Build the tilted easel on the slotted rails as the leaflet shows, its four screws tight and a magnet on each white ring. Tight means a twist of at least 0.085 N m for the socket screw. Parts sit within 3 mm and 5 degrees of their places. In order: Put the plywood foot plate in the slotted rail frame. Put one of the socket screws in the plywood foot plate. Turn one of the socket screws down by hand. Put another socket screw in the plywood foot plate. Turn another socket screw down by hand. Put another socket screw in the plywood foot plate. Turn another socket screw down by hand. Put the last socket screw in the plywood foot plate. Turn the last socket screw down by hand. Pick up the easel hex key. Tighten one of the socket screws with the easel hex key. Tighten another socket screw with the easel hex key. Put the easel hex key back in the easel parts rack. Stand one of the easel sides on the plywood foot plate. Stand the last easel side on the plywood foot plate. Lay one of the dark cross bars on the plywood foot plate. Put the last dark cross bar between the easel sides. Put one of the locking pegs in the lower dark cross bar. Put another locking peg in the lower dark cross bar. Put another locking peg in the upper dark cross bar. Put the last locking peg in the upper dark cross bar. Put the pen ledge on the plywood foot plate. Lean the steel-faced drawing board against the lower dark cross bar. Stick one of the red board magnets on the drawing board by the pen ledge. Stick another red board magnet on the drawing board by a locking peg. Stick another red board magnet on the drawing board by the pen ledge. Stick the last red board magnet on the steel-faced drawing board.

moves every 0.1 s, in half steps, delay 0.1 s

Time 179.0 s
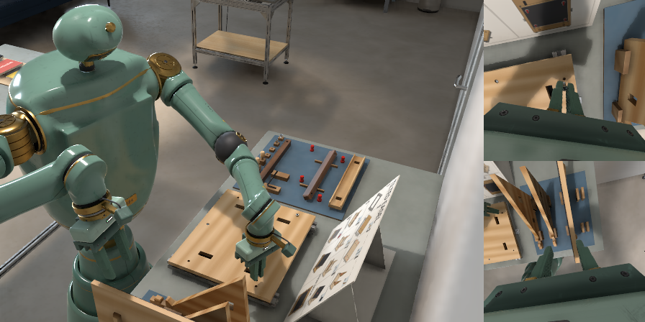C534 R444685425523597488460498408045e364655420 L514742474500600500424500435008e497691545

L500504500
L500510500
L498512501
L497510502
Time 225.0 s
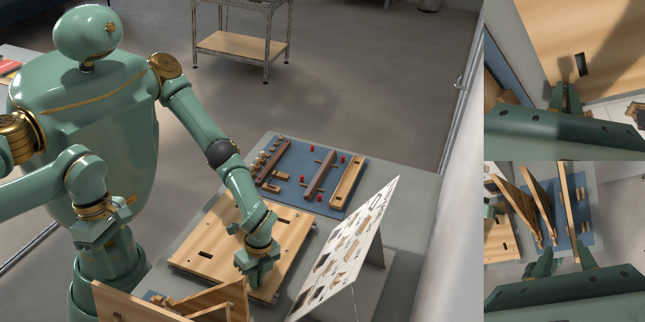C534 R444685425523597488460498408045e364655420 L515751475500600501586499550008e491696543

L498498501500562500500
L498498501500532500500
hold
hold
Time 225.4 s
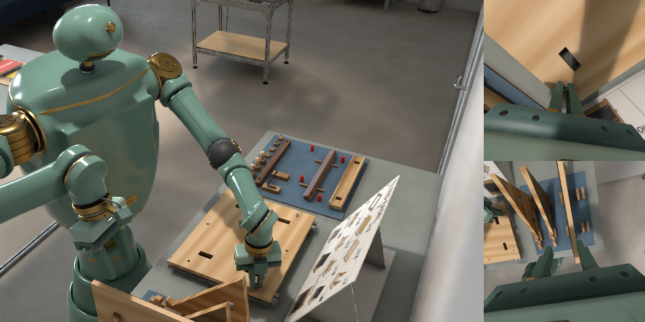C534 R444685425523597488460498408045e364655420 L515751475500600500599500516008e492696544

L498498501500500500507
hold
hold
hold
hold
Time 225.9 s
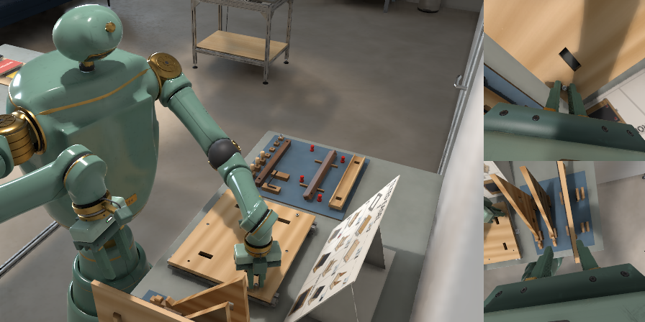C534 R444685425523597488460498408045e364655420 L515751475500600500599500516015e492696544

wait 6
L500500500500486500500
L500500500500462500500
L500498500500444500500
L500498500500438500500
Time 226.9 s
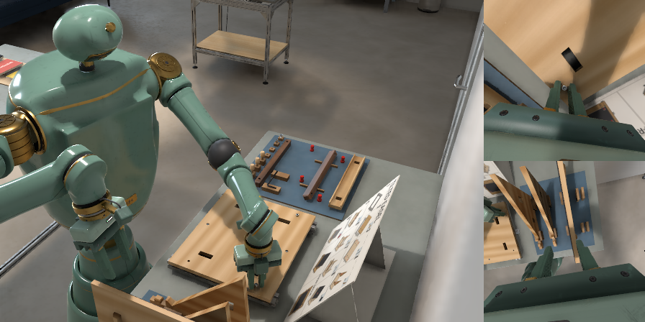C534 R444685425523597488460498408045e364655420 L515751474500600500596500528015e492696544

L500498500500436500500
L500500503500436500500
L500500503500436500500
L500500500502438499500
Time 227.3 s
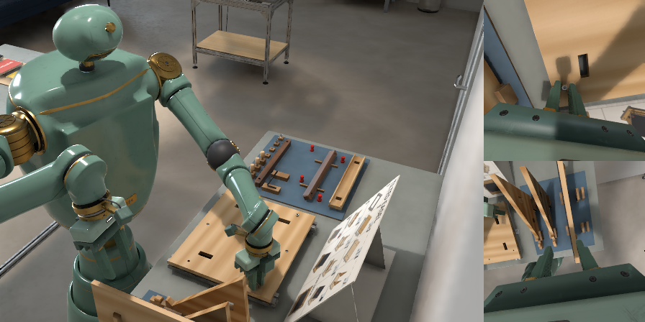C534 R444685425523597488460498408045e364655420 L515751475500600500577500564015e491697543

L500498500502438499500
L500498500499438498500
L498500501499438498500
L498500501500438500500
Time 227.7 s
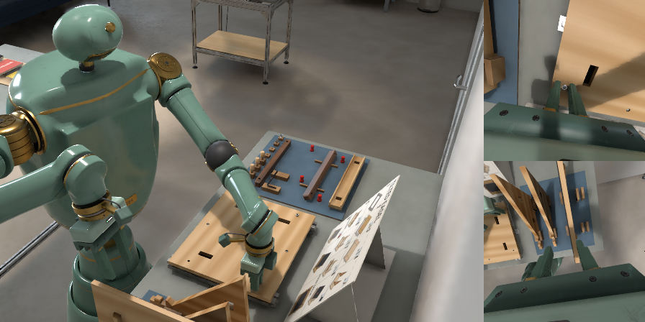C534 R444685425523597488460498408045e364655420 L515751475500600500540500592015e490697543

L498498501500436500500
L498498501500436500500
L498498501500438500500
L500500500500438500500
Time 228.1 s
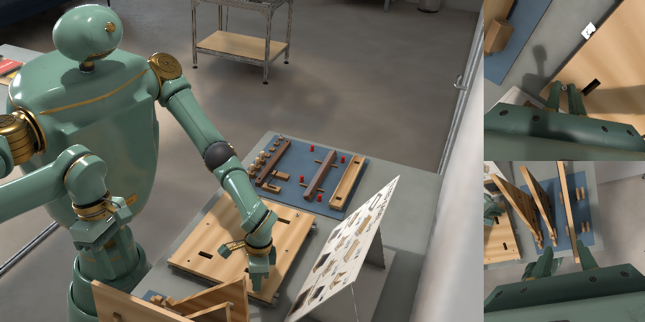C534 R444685425523597488460498408045e364655420 L515751475500600500489500599015e489698542

L500500500500438500500
L500498500500438500500
L498498501500436500500
L498500501500436500500
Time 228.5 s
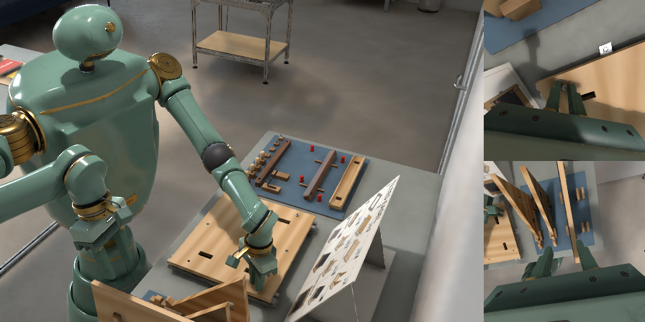C534 R444685425523597488460498408045e364655420 L515751475500600500446500584015e488698542

L498500501500438500500
L500500503500438500500
L501498502500438500500
L500498500500438500500
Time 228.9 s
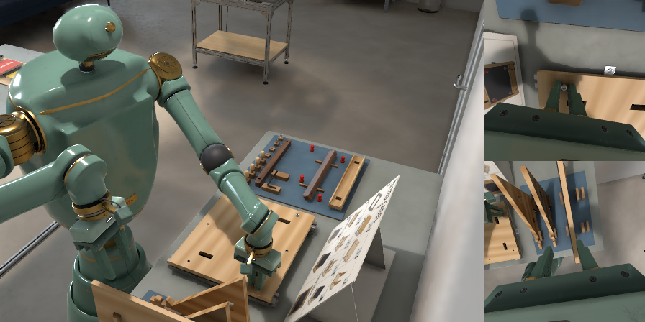C534 R444685425523597488460498408045e364655420 L514751475500600500414500550015e487699541

L500498500500438500500
L498500501502438499500
L498498501500438500500
L498498501500452500500
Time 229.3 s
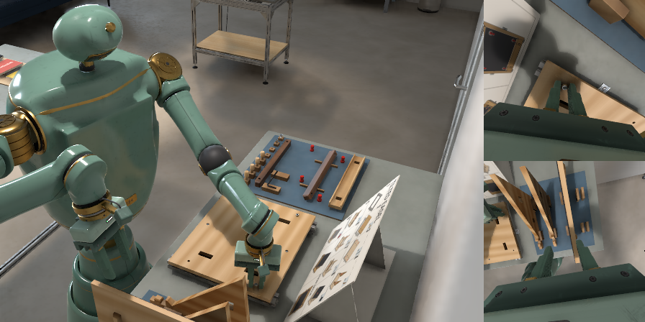C534 R444685425523597488460498408045e364655420 L514751475500600500400500507015e486699540

L500500500500476500500
hold
hold
L498498501500500500500
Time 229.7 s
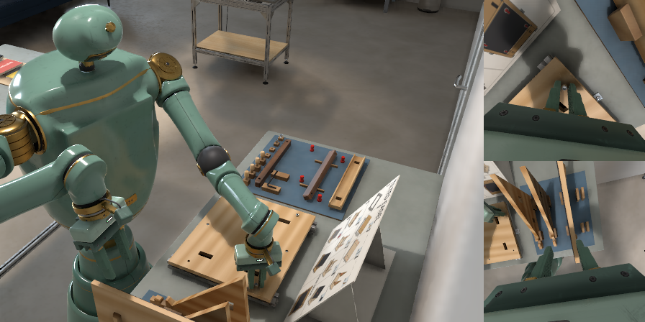C534 R444685425523597488460498408045e364655420 L514751475500600500401500484015e485700540

hold
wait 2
L498500501500500500496
hold
L500498500500500500497
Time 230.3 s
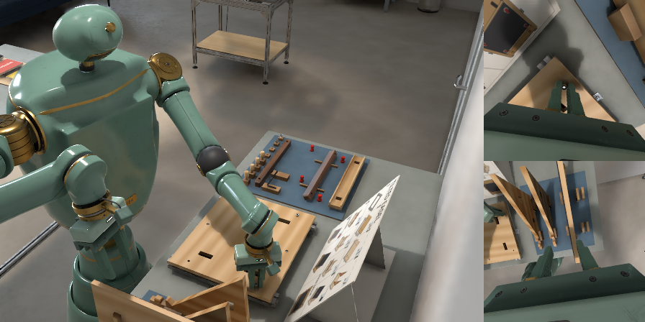C534 R444685425523597488460498408045e364655420 L514751475500600500401500484011e485700540

hold
L500498500500500500497
hold
hold
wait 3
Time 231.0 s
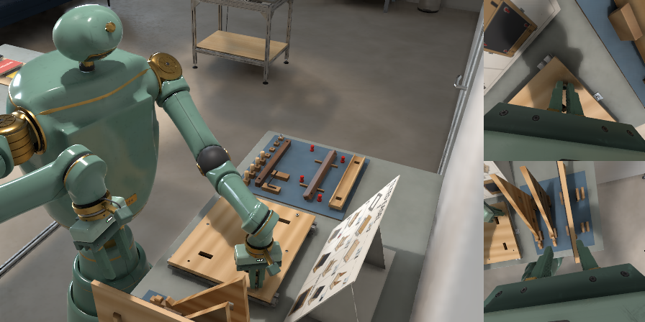C534 R444685425523597488460498408045e364655420 L514751475500600501401500484008e485699540

hold
L498498501
hold
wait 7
L498498501500518500500
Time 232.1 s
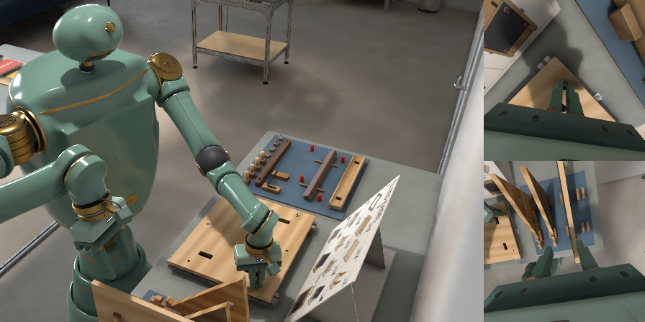C534 R444685425523597488460498408045e364655420 L514751475500600500401500484008e485700540

L500498500500550500500
L500498500500574500500
L500498500500580500500
L500498500500582500500
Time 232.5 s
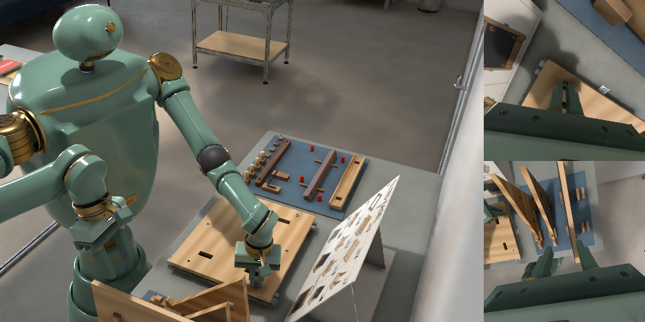C534 R444685425523597488460498408045e364655420 L514751475500600500401500515008e486699540

L500498500500582500500
L500498500500580500500
L500498500500580500500
L500498500500580500500
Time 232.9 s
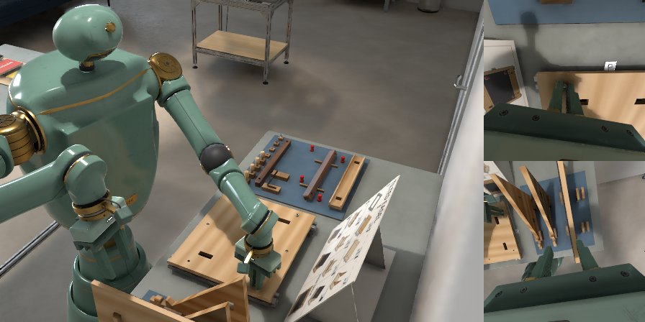C534 R444685425523597488460498408045e364655420 L515751475500600501427500568008e487699541

L500498500500580500500
L500498500498580501500
L500498500498582501500
L500498500500580500500
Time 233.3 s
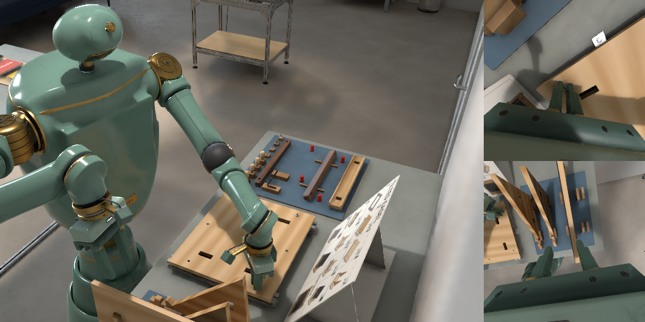C534 R444685425523597488460498408045e364655420 L515751475500600500478500598008e488698542

L500498500500580500500
L500498500500580500500
L498498501500580500500
L498498501500582500500
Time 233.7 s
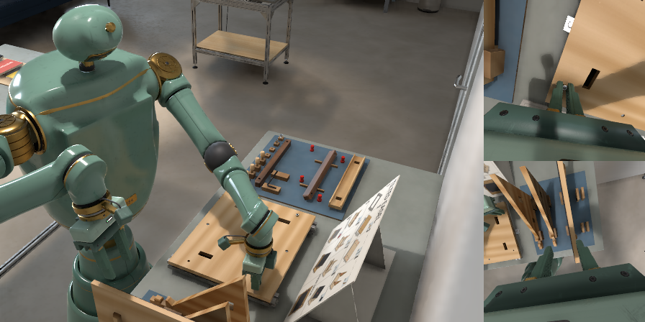C534 R444685425523597488460498408045e364655420 L515751475500600500537500593008e490697542

L498498501500582500500
L498498501500580500500
L498498501500580500500
L500498500500582500500
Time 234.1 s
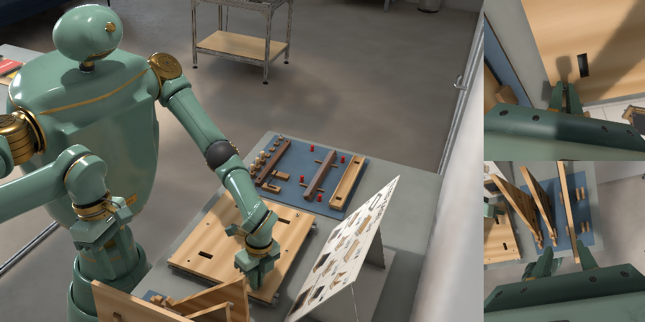C534 R444685425523597488460498408045e364655420 L515751475500600501583500556008e491697543

L500498500498564501500
L500498500498530501500
hold
L500498500500500500500
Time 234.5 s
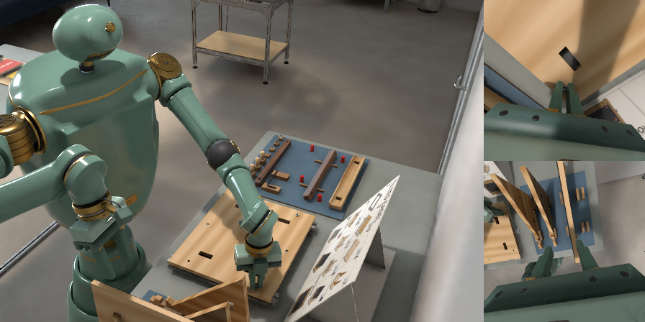C534 R444685425523597488460498408045e364655420 L515751474500600500599500516008e491697543

hold
hold
L500500500500500500507
hold
hold
